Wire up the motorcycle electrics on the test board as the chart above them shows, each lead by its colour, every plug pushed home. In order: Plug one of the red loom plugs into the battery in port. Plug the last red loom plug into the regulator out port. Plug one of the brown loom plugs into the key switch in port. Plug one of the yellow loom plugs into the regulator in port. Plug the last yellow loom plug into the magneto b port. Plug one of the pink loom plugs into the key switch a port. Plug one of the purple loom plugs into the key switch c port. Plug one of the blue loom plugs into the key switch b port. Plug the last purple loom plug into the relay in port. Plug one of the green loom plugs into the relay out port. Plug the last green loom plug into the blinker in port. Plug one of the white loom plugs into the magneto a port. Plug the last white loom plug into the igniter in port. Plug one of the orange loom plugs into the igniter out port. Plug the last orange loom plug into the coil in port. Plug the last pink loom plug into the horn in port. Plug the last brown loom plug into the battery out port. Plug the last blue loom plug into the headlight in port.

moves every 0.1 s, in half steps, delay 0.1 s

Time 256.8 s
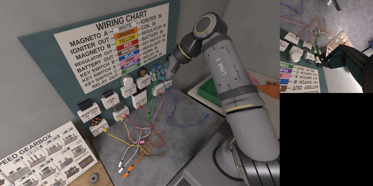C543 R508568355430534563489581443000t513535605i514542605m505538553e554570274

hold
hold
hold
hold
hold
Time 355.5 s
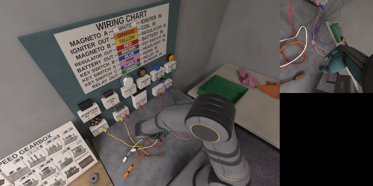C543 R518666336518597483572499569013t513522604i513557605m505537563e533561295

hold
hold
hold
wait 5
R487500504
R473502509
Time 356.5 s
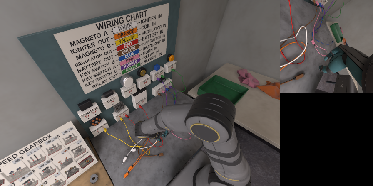C543 R518666336518597483572499569013t513522604i513557605m505537563e533561295

R456504508497508497500
R446508507494518496500
R441508499489532491500
R442508490484544489500
R442506479477556487500
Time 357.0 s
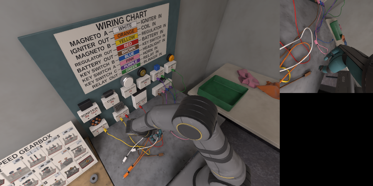C543 R508667336519595477580498561013t513522604i513557605m505537563e527565298

R443506473475562487500
R441506469472564490500
R440506465470564493500
R436506464469564496500
R430506466470566497500
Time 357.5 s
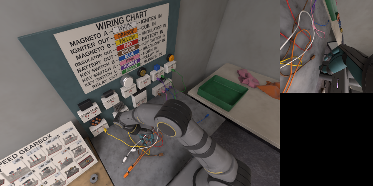C543 R496668330511588454597499522013t513522604i513557605m505537563e517577307

R425506470468566500500
R419508472469566502500
R412512476470566506500
R405518479471566508500
R401530486472562511500
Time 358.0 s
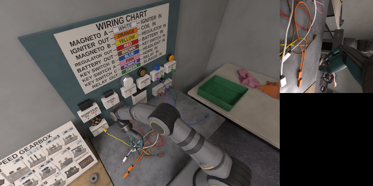C543 R479670323486576437597499478013t513522604i513557605m505537563e512590315

R403544492476556510500
R423560498484538509500
R451570504491522505500
R476566504
R492554503
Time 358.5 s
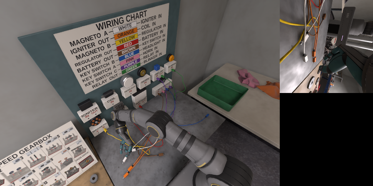C543 R462680322464567435587499451013t513522604i513557605m505537563e510607321

R498532501
R500516500
hold
hold
hold
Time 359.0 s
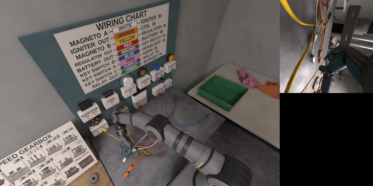C543 R461685322463566435586500450013t513522604i513557605m505537563e509614322

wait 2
R503516501504502499500
R504532499508506497500
R504544499509506495500
R504544499
R503538501
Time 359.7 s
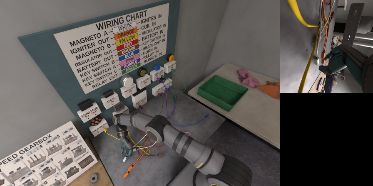C543 R462690322462569438585500448013t513522604i513557605m505537563e509615321

R503530501502502499500
R501518502
hold
hold
hold
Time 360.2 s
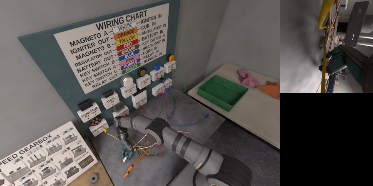C543 R462695322462570440585500447013t513522604i513557605m505537563e508619321

hold
Rt500504500i500495500
Ri501491500
Rt500504500i500496500
Rt500504500i501495500
Ri500497500
Rt499504500
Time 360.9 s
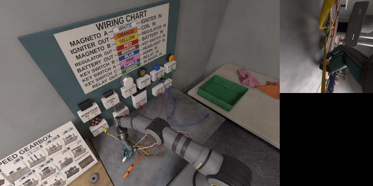C543 R462695322462570440585500447005t513526604i513551605m505537563e509619321

Rt500504499i500495499
Rt502515495i503485494m500500497
R502492499t503524489i505476488
R502478499t502522490i504478489
R502454499t503523490i504478489m500500497
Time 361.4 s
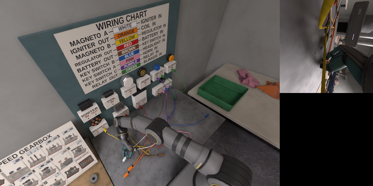C543 R462695322462570440585500447001t513529604i514548605m505537561e509619321

R500430500500502500500i504477489
R499412498498516501500m500500497
R498408494497536499500t503522491i504478490m500500497
R499414490495556497500t503521492i504479490
R495422485493568498500t503519493i503481491m500500498
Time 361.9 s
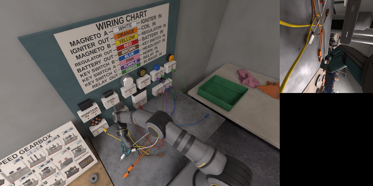C543 R461682322458570443580500441001t513529604i514548605m505537557e511605321

R492432482493574498500t502518493i503482492m500500498e558394498
R488442477494574500500t502517494i503484493m500500498
R481454475494574500500t502516495i503485494m500500498
R470466474492576501500t502515495m500501498
R463478485492576501500
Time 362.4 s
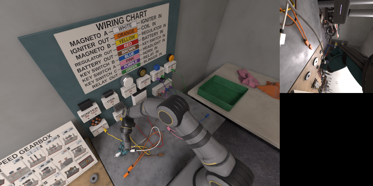C543 R458669318435568467543497410002t513528604i514548605m505537554e521584320

R460490499492576501500t502514495i501486494
R459500511494576502500
R458508520495576504500t503514495
R458512526495576504500t504515495
R459514530495576504500t504516494i501485493
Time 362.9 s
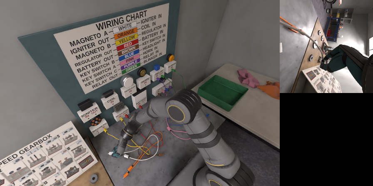C543 R449667319426567502491492401002t512528604i515548605m505538552e527576317

R463516533496574506500t503517494i501484493
R463516535497570505500t503517494
R464518537497566505500t503519493i503482493
R462518538499562504500i504482492
R457524548499556504500i503482492
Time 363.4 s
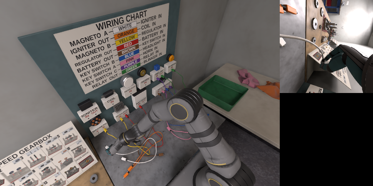C543 R442670327433565536444488418002t514528604i514548605m505538552e528576317

R445532564501546502500t503518493
R435536578501534502500t502517494i503484493
R431538586e459568522
R435532578t502516494i503485494e466570526
R448526566i503486494e477562525
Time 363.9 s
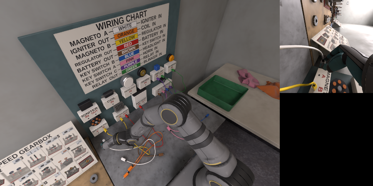C543 R431676340446565554422487438002t514528604i513548605m505538552e520584319

R463518548t502515495e485546518
Ri501486494
hold
Rt502517494i501484493
R499498503501500502500
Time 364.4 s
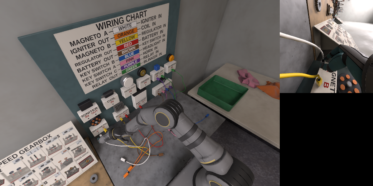C543 R424680349446565554422487439002t514528604i514548605m505538552e517592322

hold
hold
hold
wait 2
R499498503497490499500
R496498508495480497500
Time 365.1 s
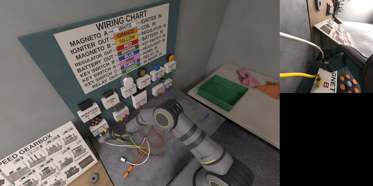C543 R424680349446564554422486439002t514528604i513548605m505538552e517593322

R496498512
R496498512497488497500
R495498510
R492498509
R493498511
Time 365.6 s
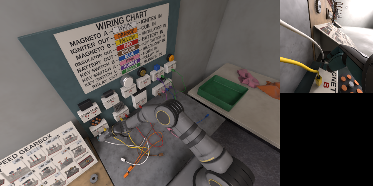C543 R423680351442566548428486432002t514528604i513548605m505538552e519595325

R494500508
hold
hold
hold
R507498496
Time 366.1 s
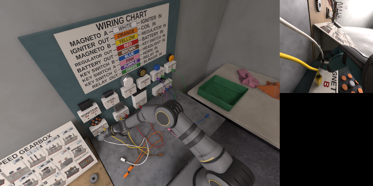C543 R422680351442566548428486432002t514528604i514548605m505538552e518596326

R513498487
R513500487
R510500491
hold
hold
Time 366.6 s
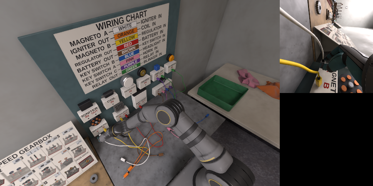C543 R423680350442566548428486432002t514528604i514548605m505538552e519595326

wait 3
R500498500
hold
hold
R499498503
R497498503
R496498506
